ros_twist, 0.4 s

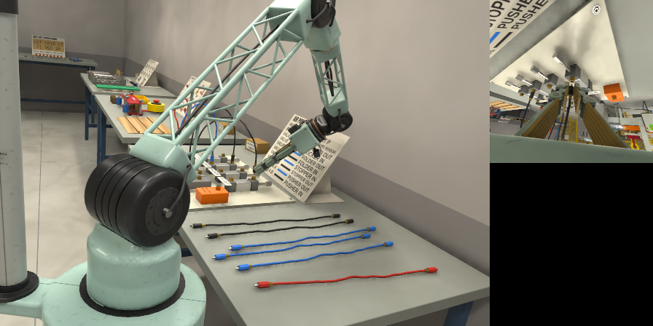R 781 -255 106, 15 69 -71, -98 22 0, 13. Base. Camera -617 -176 534, 96 -1 -29, 3 -99 13

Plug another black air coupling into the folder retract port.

twist: {linear: {x: 0.001, y: 0.001, z: -0.023}, angular: {x: 0.00, y: 0.00, z: 0.00}}
gripper: {position: 0.000}
cmd_vel: {linear: {x: 0.000, y: 0.000}, angular: {z: 0.000}}
